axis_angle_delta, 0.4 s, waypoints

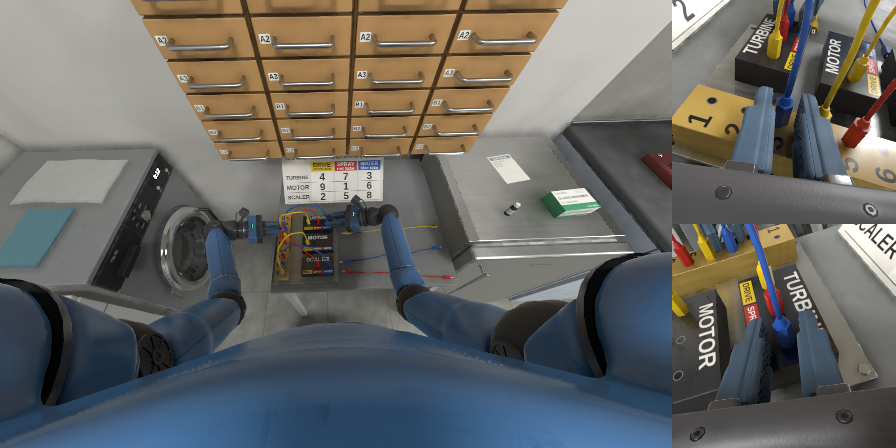R 546 4 52, 16 92 -37, 98 -18 -1, 24. L 517 182 54, 16 -94 -28, -99 -17 0, 19. Base. Camera 96 -3 794, 50 -2 -86, -4 -100 0

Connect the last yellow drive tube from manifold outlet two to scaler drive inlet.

right position: 0.1 0.0 0.0; rotation: -0.95 -0.05 -0.31 0.3; gripper: 2.7
left position: 0.0 0.0 0.0; rotation: 0.45 0.40 -0.80 0.1; gripper: 2.5
base: 0.0 0.0 0.0
